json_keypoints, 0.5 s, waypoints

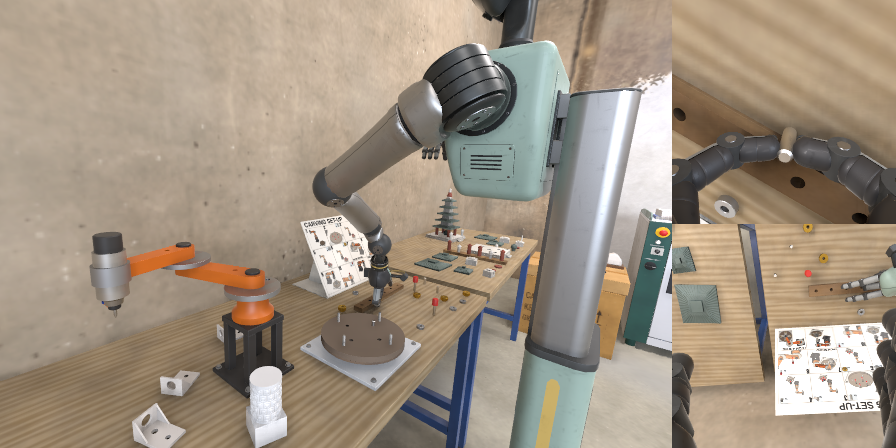R 366 -407 532, 0 0 -100, 0 100 0, 126, tips 0 -75 145, 23 74 147, 0 74 147, -23 74 147. L 418 -129 13, 10 -26 -96, -34 90 -28, 7, tips 0 14 128, 23 -98 133, 0 -10 130, -23 -98 133. Base. Camera -128 801 496, 62 -76 -19, -77 -64 4
{"right": {"points": [366.5, -407.6, 651.9, 366.2, -480.5, 531.8, 366.3, -334.4, 532.0], "thumb": [0.0, -75.3, 145.1], "index": [23.0, 73.6, 146.7], "middle": [0.0, 73.6, 146.7], "ring": [-23.0, 73.6, 146.7]}, "left": {"points": [405.9, -98.3, 128.6, 413.1, -117.4, 9.6, 422.2, -141.5, 17.0], "thumb": [0.0, 14.5, 128.5], "index": [23.0, -97.9, 132.8], "middle": [0.0, -10.1, 129.6], "ring": [-23.0, -97.6, 133.2]}, "base": [0.0, 0.0, 0.000]}

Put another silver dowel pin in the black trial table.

{"right": {"points": [366.3, -407.8, 651.9, 366.1, -480.7, 531.9, 366.2, -334.6, 532.0]}, "left": {"points": [402.6, -87.5, 164.1, 410.7, -106.3, 45.3, 419.5, -126.9, 51.4], "thumb": [0.0, 12.4, 127.5], "index": [23.0, -91.2, 137.4], "middle": [0.0, -8.1, 129.6], "ring": [-23.0, -91.7, 137.3]}, "base": [0.0, -0.1, 0.000]}
